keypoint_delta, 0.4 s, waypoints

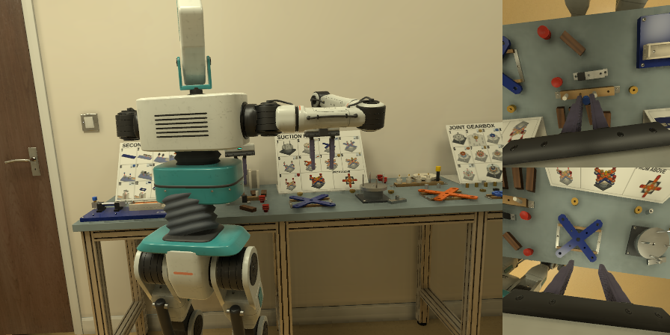R 266 266 1397, 0 100 0, 100 0 -1, 60. L -60 347 1552, 1 100 0, -100 1 -4, 18. Base. Camera 434, -1 18 98, 100 5 0

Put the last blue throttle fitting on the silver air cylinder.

R500500500500500501500500499 L421475484515500494478500502 B500500500
